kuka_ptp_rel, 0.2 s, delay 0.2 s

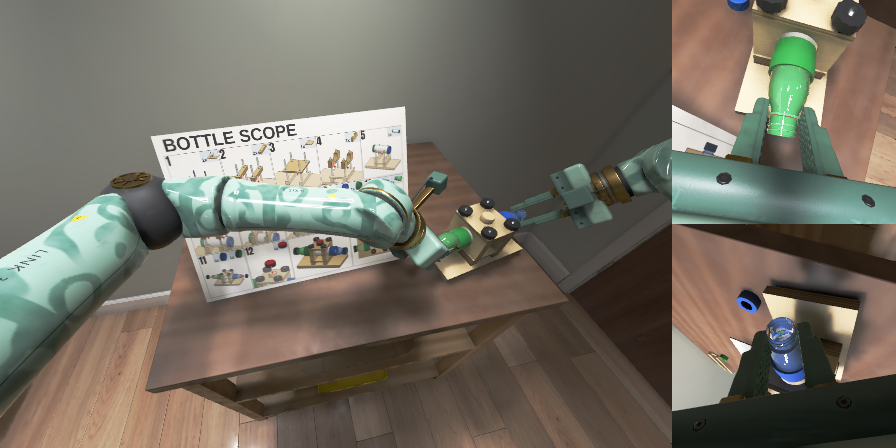R joints 70 56 -44 69 134 -98 89, 611 -372 833, 19 61 -77, -78 -38 -50, 25. L joints 93 7 -92 96 67 -56 -128, 519 -170 834, 32 -63 -70, -89 -45 -1, 28. Torso joints 192. Base. Head 3 48. Camera 214 4 1222, 67 3 -74, 5 -100 0

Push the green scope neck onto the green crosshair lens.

R: PTP_REL {A1 -0.10, A2 0.10, A3 0.00, A4 0.39, A5 -0.07, A6 0.18, A7 0.18}
R: GRIP(21.2)
L: PTP_REL {A1 1.12, A2 -0.81, A3 -0.39, A4 -1.42, A5 3.91, A6 -1.05, A7 -2.22}
L: GRIP(23.6)
